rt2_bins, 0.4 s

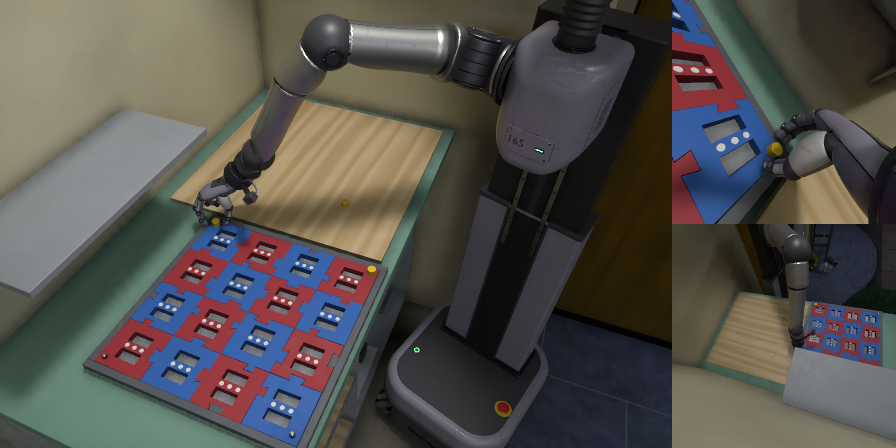R 446 -511 852, 12 0 -99, 60 -79 7, 32, tips 12 17 105, 20 61 106, 5 62 105, -8 34 55. Base. Camera 926 250 1655, -55 -47 -69, -65 76 0

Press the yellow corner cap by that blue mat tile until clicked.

0 127 129 137 122 124 128 153 128 128 128 128 128 128 128 128 128 128 128 128 128 128 128
